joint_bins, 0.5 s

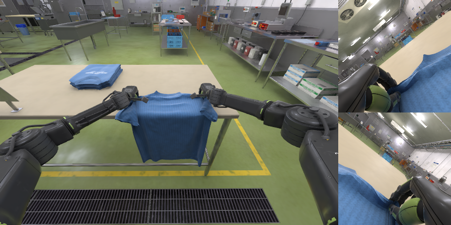R joints 88 28 -105 61 -154 32 -99, 769 -198 827, 51 0 -86, 86 0 51, 0, tips 16 46 121, 23 59 126, 4 57 125, -13 52 122, -28 54 110. L joints 73 32 -77 72 18 -43 65, 739 192 826, 50 0 -86, -86 0 -50, 0, tips 17 -46 121, 19 -62 126, 5 -57 125, -12 -53 122, -28 -56 109. Torso joints 274. Base. Head 0 40. Camera 107 0 1252, 76 0 -64, 0 -100 0

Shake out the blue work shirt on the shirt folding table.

128 129 128 131 127 129 129 1 128 128 128 128 128 128 128 128 128 128 128 128 128 128 128 128 129 128 130 127 127 129 0 128 128 128 128 128 128 128 128 128 128 128 128 128 128 128 128 224 128 128 128 128
